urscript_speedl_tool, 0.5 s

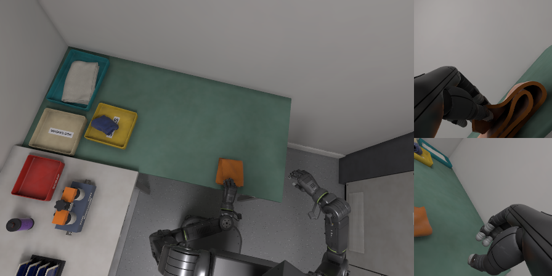R 477 971 132, -18 94 29, -50 -34 79, 21, tips 13 22 105, 17 56 105, 4 56 105, -11 56 102, -23 58 92. L 250 1170 148, 4 61 79, -22 78 -59, 0, tips 9 -33 106, 15 -44 106, 3 -44 106, -11 -38 102, -23 -40 92. Base. Camera 1213, 10 95 30, 99 -11 0

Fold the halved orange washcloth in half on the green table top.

speedl(in_tool([0.000, 0.000, 0.000, 0.00, 0.00, 0.00]), a=5) # right
rq_move(189) # right
set_thumb([0.000, 0.000, 0.000]) # right
set_index([0.000, 0.000, 0.000]) # right
set_middle([0.000, 0.000, 0.000]) # right
set_ring([0.000, 0.000, 0.000]) # right
set_little([0.000, 0.000, 0.000]) # right
speedl(in_tool([-0.013, 0.002, -0.001, -0.04, -0.26, 0.34]), a=5) # left
rq_move(255) # left
set_thumb([0.000, 0.000, 0.000]) # left
set_index([0.000, 0.000, 0.000]) # left
set_middle([0.000, 0.000, 0.000]) # left
set_ring([0.000, 0.000, 0.000]) # left
set_little([0.000, 0.000, 0.000]) # left
set_base([0.000, 0.000, 0.000])
